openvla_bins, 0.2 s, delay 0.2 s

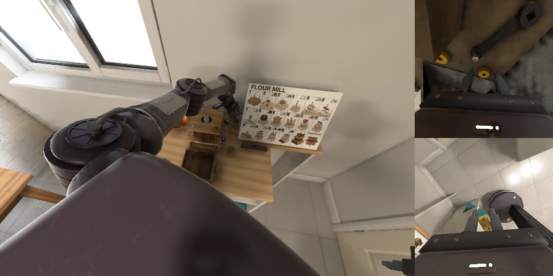R 460 341 377, 0 56 83, -54 70 -47, 26. L 167 -123 916, 38 47 80, -14 -82 55, 46. Base. Head 43 56. Camera 717, 0 -56 -83

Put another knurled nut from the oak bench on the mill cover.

128 128 128 128 128 128 59 128 128 128 128 128 128 107 128 128 128 128 128
